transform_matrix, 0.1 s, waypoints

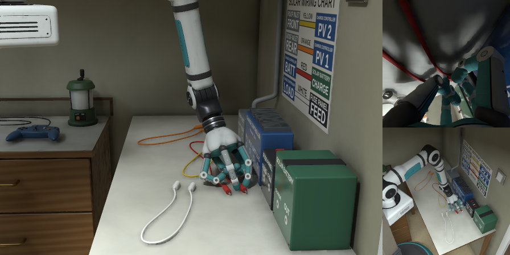R 556 -185 6, 7 -57 -82, 10 -81 58, 32, tips 0 28 100, 26 -8 108, 13 18 148, -14 18 148, -25 -8 109. Base. Camera -28 -1052 456, 45 85 -28, 89 -46 0
matrix: 0.993 0.098 0.072 0.556 0.121 -0.809 -0.575 -0.185 0.003 0.579 -0.815 0.006; gripper: 0.032; thumb: 0.000 0.028 0.100; index: 0.026 -0.008 0.108; middle: 0.013 0.018 0.148; ring: -0.014 0.018 0.148; little: -0.025 -0.008 0.109
base: 0.000 0.000 0.000

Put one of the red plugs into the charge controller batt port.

matrix: 0.994 0.095 0.061 0.556 0.113 -0.812 -0.573 -0.184 -0.004 0.576 -0.818 0.005; gripper: 0.011; middle: 0.002 0.006 0.141; ring: -0.001 0.007 0.142
